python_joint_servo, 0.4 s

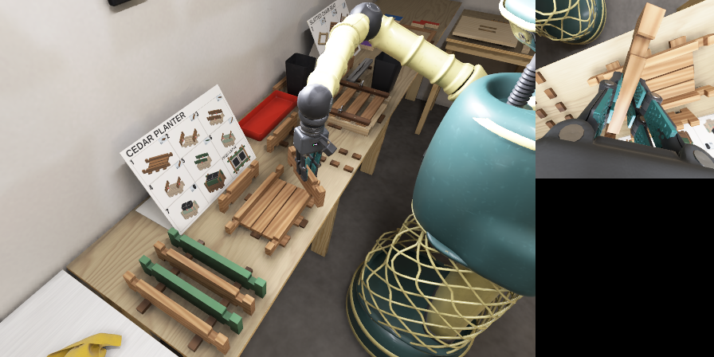R joints 112 -6 91 101 111 85 -43, 449 342 166, 0 1 -100, 52 85 1, 18. Torso joints 530. Camera 107 992 854, 42 -57 -71, -80 -60 0
arm.servo_j([1.946, -0.107, 1.589, 1.754, 1.934, 1.475, -0.747])
arm.gripper.move(0.018)
torso.move(0.530)

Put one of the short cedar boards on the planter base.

arm.servo_j([1.872, -0.015, 1.590, 1.783, 1.865, 1.522, -1.254])
arm.gripper.move(0.000)
